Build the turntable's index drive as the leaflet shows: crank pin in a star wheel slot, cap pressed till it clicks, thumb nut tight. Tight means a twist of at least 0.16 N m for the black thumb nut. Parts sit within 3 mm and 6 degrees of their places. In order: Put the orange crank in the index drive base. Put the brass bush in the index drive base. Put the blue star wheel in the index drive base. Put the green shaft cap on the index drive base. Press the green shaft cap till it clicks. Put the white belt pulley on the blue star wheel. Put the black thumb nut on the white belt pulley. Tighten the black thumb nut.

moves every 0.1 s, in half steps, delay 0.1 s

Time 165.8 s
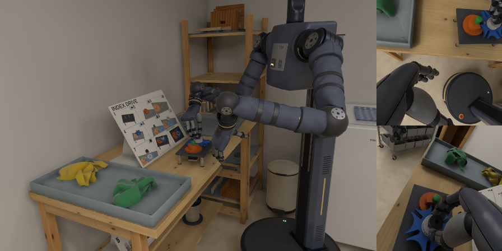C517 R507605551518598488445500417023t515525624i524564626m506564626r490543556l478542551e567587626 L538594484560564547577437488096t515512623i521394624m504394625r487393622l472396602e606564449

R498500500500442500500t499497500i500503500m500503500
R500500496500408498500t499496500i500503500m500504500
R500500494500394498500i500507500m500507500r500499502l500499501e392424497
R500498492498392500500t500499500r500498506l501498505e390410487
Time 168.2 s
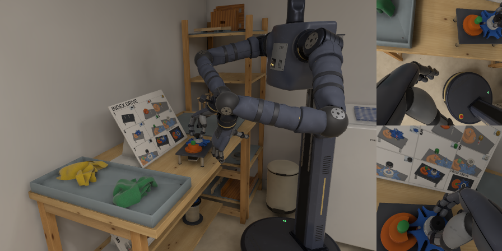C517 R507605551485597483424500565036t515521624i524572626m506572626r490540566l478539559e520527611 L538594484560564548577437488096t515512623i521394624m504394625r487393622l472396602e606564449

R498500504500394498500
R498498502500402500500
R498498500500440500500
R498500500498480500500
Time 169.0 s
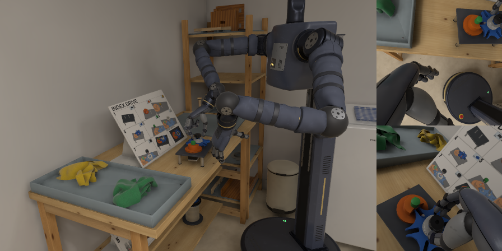C517 R508605551501597477400500493036t515521624i524572626m506572626r490540566l478539559e519515631 L538594484560564548577437488096t515512623i521394624m504394625r487393622l472396602e606564449

Rt500505500i500493500m500494500
Rt500500499i500493500m500494500
Rt500499500i500493500m500494500
Ri500498499m500497500
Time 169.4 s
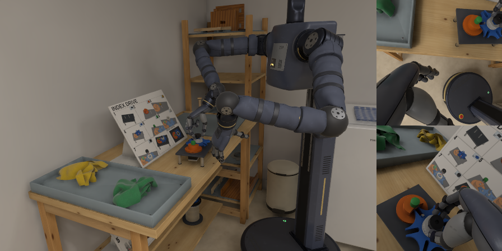C517 R508605552501597477400500493025t515524624i524564626m506564626r490540566l478539559e519515631 L538594484560564547577437488096t515512623i521394624m504394625r487393622l472396602e606564449

Rt501512498i499494498m500497498r500500499
Rt502523494i498491496m500493496r500500497l501500497
Rt503529491i498487496m500489495
R500498500500510500500t503527491i498486495m500489495r500500497
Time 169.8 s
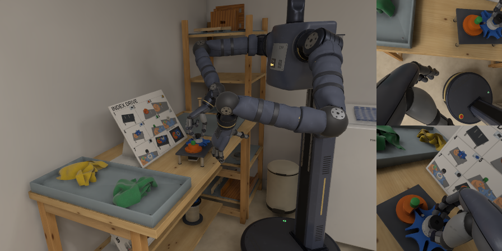C517 R508605551501597477400500493022t515525624i524563626m506563625r490540564l479539558e519515631 L538594484560564547577437488096t515512623i521394624m504394625r487393622l472396602e606564449

R500498500500522500500i498485495m499488495r500500497l501500498
R502498500500540500500m499488495l500500498
R502498500500558500500r500500497l500500498
R502500498500578500500l500500498e502534434
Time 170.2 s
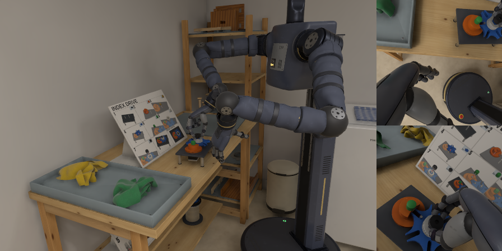C517 R508605552496597477401500516021t514526624i525562626m506563625r490540561l479539555e519517627 L538594484560564547577437488096t515512623i521394624m504394625r487393622l472396602e606564449

R502498498500594500500r500501497l500501498
R502498496502600500500
R502500496502600500500
R502500496500600500500t505526491r499501499l500501498
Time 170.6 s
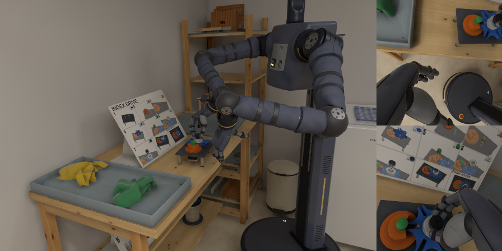C517 R508605552483597486435500576021t514526624i525562626m506563625r490541558l479540553e520526613 L538594484560564547577437488096t515512623i521394624m504394625r487393622l472396602e605564449

R500500496500600500500e518516432
R500498492500600500500
R498498492500600502500r500501499e525542455
R496500494498600500500
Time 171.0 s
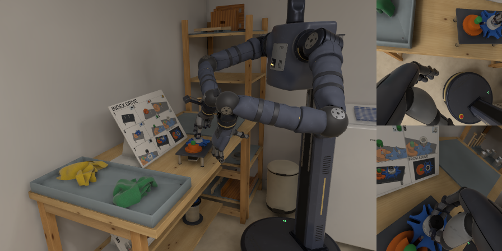C517 R508605551478597502505500600021t514527624i525563626m506564626r490541557l478541551e524533599 L538594484560564547577437488096t515512623i521394624m504394625r487393622l472396602e605564449

R496500496498600500500
R496500496500600502500e515508470
R494500496500602502500
R492500496498600502500e500496496
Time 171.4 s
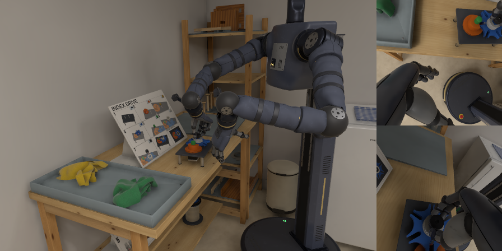C517 R508605551485597517573499569021t514527624i525563626m506564626r490542556l478541551e529539592 L538594484560564547577437488096t515512623i521394624m504394625r487393622l472396602e606564449

R492500498498600502500e492494514
R492498500498600502500t505525492i496484494m500487494r500501499e483500540
R492500500498600502500e476502563
R492500502498600502500
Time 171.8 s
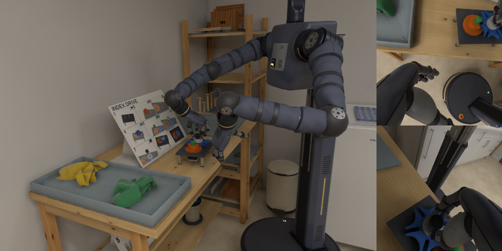C517 R508605551500597523600500500021t516527624i525563626m506563625r490543556l478541551e528539594 L538594484560564547577437488096t515512623i521394624m504394625r487393622l472396602e606564449

R492498504498602502500
R492498504498602500500
R492498506498598500500
R494498506498582502500t501525491m500489495
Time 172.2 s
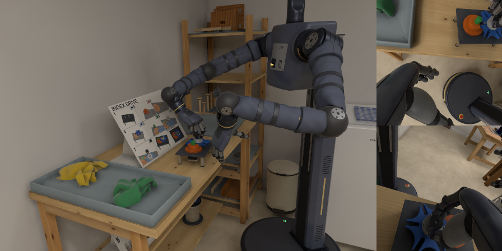C517 R508605551516597517572500431021t517527624i524563626m506563625r490543556l478541551e524542616 L538594484560564548577437488096t515512623i521394624m504394625r487393622l472396602e606564449

R496498506498566502500
R496498504500560502500
R494498504500558502500t506525492m499486495
R494500504498558502500
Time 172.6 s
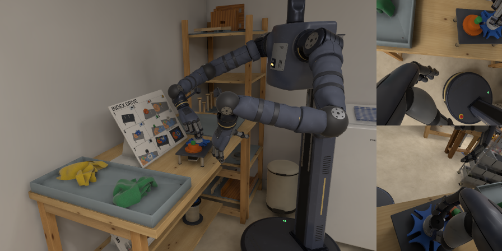C517 R508605551522597508530501405021t512527624i524562626m507565625r490543556l478541551e526545634 L538594484560564548577437488096t515512623i521394624m504394625r487393622l472396602e606564449

R494500504498554502500t509524492i497485495m498485494
R494498502498534502500
R494498502t511524492m498485493
hold
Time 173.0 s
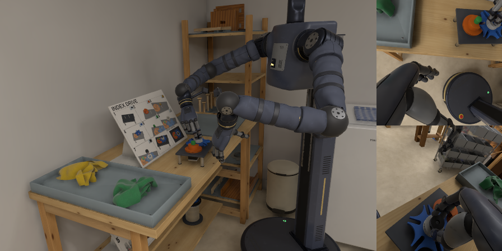C517 R508605551524597500500500400020t511527624i524562626m506565626r490543556l478541551e528545644 L538594484560564547577437488096t515512623i521394624m504394625r487393622l472396602e606564449

hold
R494498502500514502500
R494498502500522502500
R494498502500516504500t511525492m500486495
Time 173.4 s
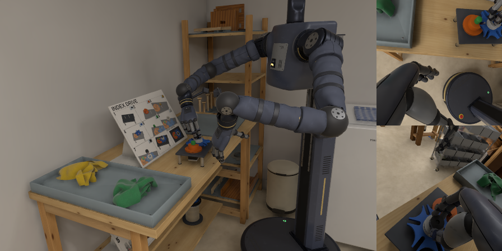C517 R508605551524597499494500400020t512527624i524562626m505564625r490543556l478541551e529545646 L538594484560564547577437488096t515512623i521394624m504394625r487393622l472396602e606564449

hold
hold
hold
R494500504500514502500
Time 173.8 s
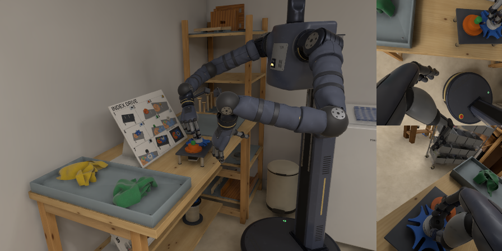C517 R508605551523597498490500401020t513527624i524562626m506564626r490543556l478541551e529544647 L538594484560564547577437488096t515512623i521394624m504394625r487393622l472396602e606564449

R494500504500524502500
R494498504500518502500t512525491
hold
R494500502
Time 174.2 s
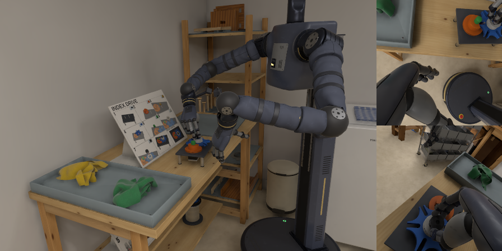C517 R508605551523597495479500402021t513527624i524562626m506564626r490543556l478541551e530544649 L538594484560564547577437488096t515512623i521394624m504394625r487393622l472396602e606564449

hold
hold
Re510522500
Re522546501
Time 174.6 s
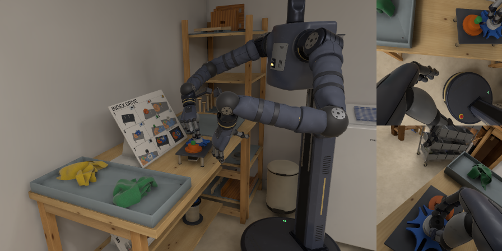C517 R508605551523597495479500402021t514527624i524562626m506564626r490543556l478541551e530544649 L538594484560564547577437488096t515512623i521394624m504394625r487393622l472396602e606564449

Re528554497
Re530554493
Re530554489
Re530554485
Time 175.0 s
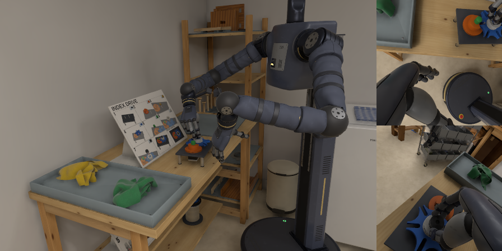C517 R508605551523597495479500402021t515527624i524562626m506564626r490543556l478541551e535555648 L538594484560564547577437488096t515512623i521394624m504394625r487393622l472396602e606564449

Re534554481
Re535552475
Re535550471
Re537548465
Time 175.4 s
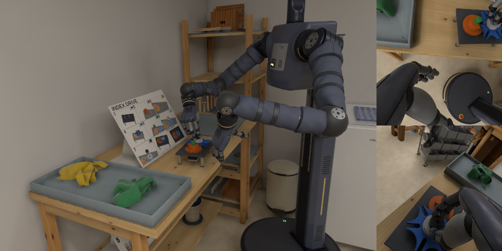C517 R508605551523597495479500402021t515527624i524562626m506564626r490543556l478541551e542566644 L538594484560564547577437488096t515512623i521394624m504394625r487393622l472396602e606564449

Re537546461
Re537542457
Re537538455
R494500502500512502500
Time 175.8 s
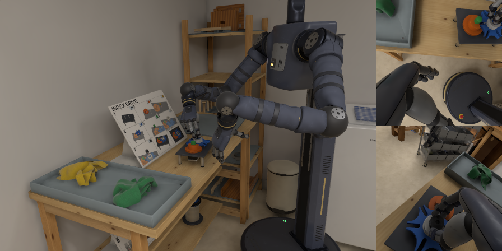C517 R508605551523597495479500402021t515527624i524562626m506564626r490543556l478541551e550576635 L538594484560564547577437488096t515512623i521394624m504394625r487393622l472396602e606564449

R494498504500522502500e524518497
R494498504502518504500
Rt510525492i497485494m500485493
Rt503523493
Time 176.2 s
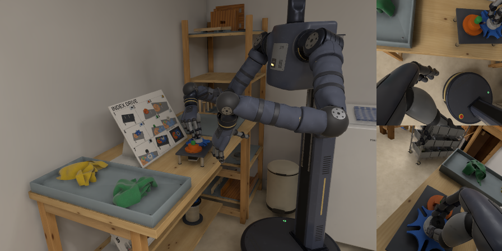C517 R508605551522597493469500405019t521528624i524560626m506564626r490543556l478541551e555581632 L538594484560564548577437488096t515512623i521394624m504394625r487393622l472396602e606564449

R492500506500502502500
Rt501519494i497490496m499488495
Rt500507498i499496499m499495498
Rt500499500i500501500m500501500
Rt501498500i500502500m500502500
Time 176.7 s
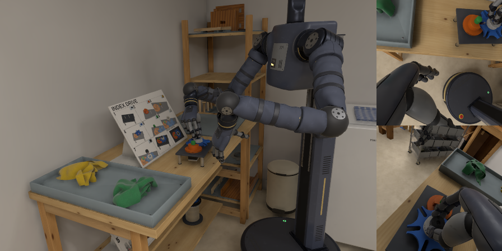C517 R508605551522597493469500405019t521528624i524560625m506564626r490543556l478541551e556581632 L538594484560564548577437488096t515512623i521394624m504394625r487393622l472396602e606564449

Rt501497500i500503500m500503500
Rt500496500i499503500m500503500
R496496502t497490500i500513499m500510499r500499502l501498502
R498480500t496484500i499520498m500516499r500498506l500498505
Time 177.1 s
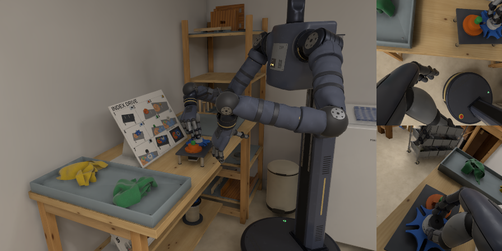C517 R507605551522597493468500405027t521524624i525566626m506568626r490543556l478541551e556581632 L538594484560564547577437488096t515512623i521394624m504394625r487393622l472396602e605564449

R500460500t495489500i499518499r500499504l500499504
R500444500i499508500r500499507l500500503
R498432502m500502500
R498422502t499499500r500499504l500500502
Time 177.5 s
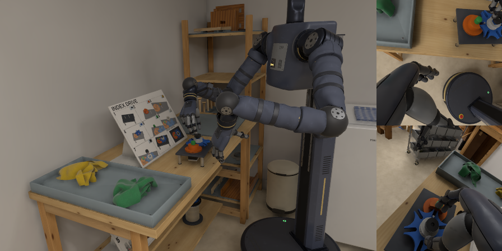C517 R507598551521597493468500405058t517511624i524585625m506583625r490541561l478540555e553579632 L538594484560564547577437488096t515512623i521394624m504394625r487393622l472396602e605564449

R496416502i500499500r500500502
R490416502t499500500l500500502
R486420504
R484434506l501500502
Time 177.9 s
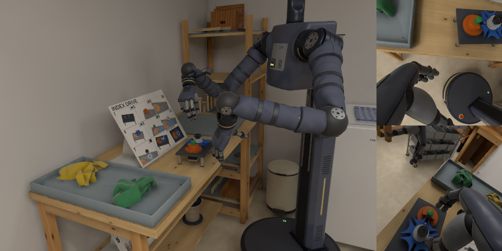C517 R506580552521598493468500405058t516510624i524584625m506584625r490540566l478539557e546573630 L538594484560564547577437488096t515512623i521394624m504394625r487393622l472396602e606564449

R482448506
R486468504
R496488502
hold
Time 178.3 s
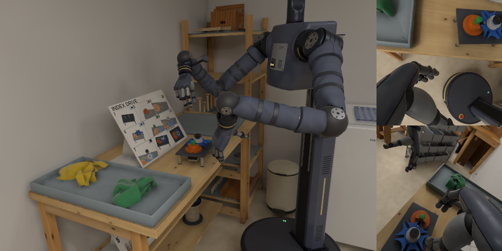C517 R502568553521597493468500405058t515510624i524584625m506584625r490540566l479539559e540567628 L538594484560564547577437488096t515512623i521394624m504394625r487393622l472396602e606564449

hold
hold
hold
hold
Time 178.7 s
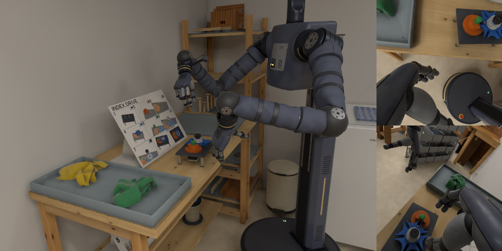C517 R503568553521597493468500405058t515510624i524584625m506584625r490540566l479539559e540567628 L538594484560564547577437488096t515512623i521394624m504394625r487393622l472396602e606564449

hold
hold
hold
hold
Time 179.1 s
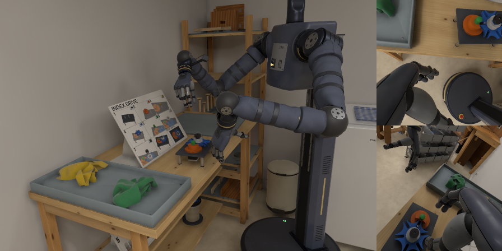C517 R503568553521597493468500405058t515510624i524584625m506584625r490540566l479539559e540567628 L538594484560564547577437488096t515512623i521394624m504394625r487393622l472396602e606564449

done
